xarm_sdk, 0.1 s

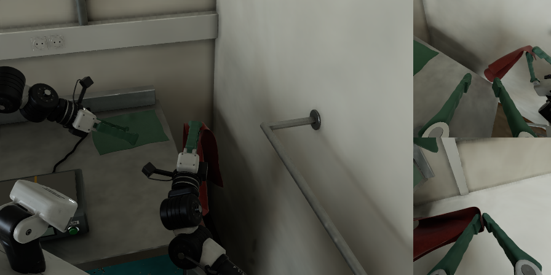R 714 30 1186, 89 39 24, -20 -14 97, 2. L 668 217 1122, 62 -53 -57, -45 -84 28, 54. Camera -129 -471 1878, 70 39 -59, 49 -87 2
right.set_servo_cartesian([714.3, 30.0, 1185.8, 75.9, -2.7, 114.2])
right.set_gripper_position(12)
left.set_servo_cartesian([668.1, 217.1, 1122.2, 153.7, -50.2, -7.5])
left.set_gripper_position(372)

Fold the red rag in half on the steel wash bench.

right.set_servo_cartesian([714.2, 30.1, 1185.8, 75.9, -2.7, 114.2])
right.set_gripper_position(0)
left.set_servo_cartesian([668.2, 210.0, 1119.0, 145.0, -46.7, 4.0])
